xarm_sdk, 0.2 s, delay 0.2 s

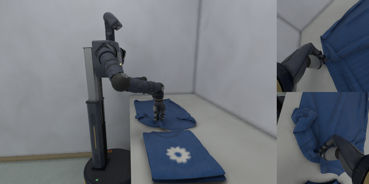R 406 -253 33, -12 -49 -86, 20 84 -50, 0, tips 17 38 126, 21 52 126, 9 52 127, -12 47 122, -28 49 110. L 404 312 31, 3 1 -100, -98 -19 -4, 0, tips 12 -43 123, 22 -48 125, 3 -50 126, -12 -47 122, -28 -49 110. Base. Camera 378 -1178 447, -9 97 -23, 100 9 -2
right.set_servo_cartesian([405.6, -252.5, 32.6, -149.9, 0.1, 166.5])
right.set_gripper_position(0)
right.move_thumb(16.5, 38.2, 125.5)
right.move_index(21.2, 51.7, 125.9)
right.move_middle(8.8, 52.1, 126.7)
right.move_ring(-12.5, 46.7, 121.6)
right.move_little(-27.7, 49.0, 109.6)
left.set_servo_cartesian([404.2, 312.1, 30.6, -177.9, 0.3, -79.3])
left.set_gripper_position(0)
left.move_thumb(12.4, -43.3, 123.0)
left.move_index(22.0, -48.1, 125.0)
left.move_middle(3.1, -49.6, 125.9)
left.move_ring(-12.4, -46.9, 122.0)
left.move_little(-27.6, -49.4, 109.6)
base.move(0.0, 0.0, 0.0)

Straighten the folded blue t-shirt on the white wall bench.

right.set_servo_cartesian([410.8, -266.9, 36.2, -155.4, 0.1, 166.6])
right.move_thumb(20.6, 79.8, 102.8)
right.move_index(18.9, 30.2, 115.2)
right.move_middle(4.6, 38.3, 119.3)
right.move_ring(-12.5, 46.5, 121.6)
right.move_little(-27.6, 49.0, 109.6)
left.move_thumb(20.2, -76.5, 104.0)
left.move_index(18.2, -27.4, 114.0)
left.move_middle(5.0, -38.6, 119.5)
